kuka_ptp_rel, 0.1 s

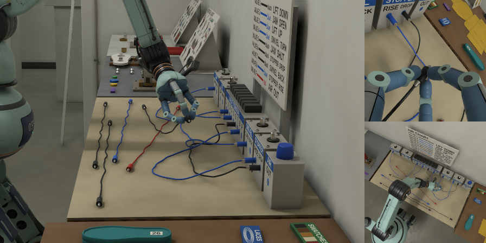R joints 4 40 111 79 -53 57, 515 -233 920, 31 -81 -49, -90 -43 13, 12, tips 0 -15 146, 11 6 144, -13 8 146. Torso joints 280. Base. Camera 401 -1763 1344, 7 96 -28, 100 -6 2

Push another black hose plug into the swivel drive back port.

PTP_REL {A1 -0.17, A2 1.07, A3 -2.85, A4 0.63, A5 -0.78, A6 0.62}
GRIP(8.8)
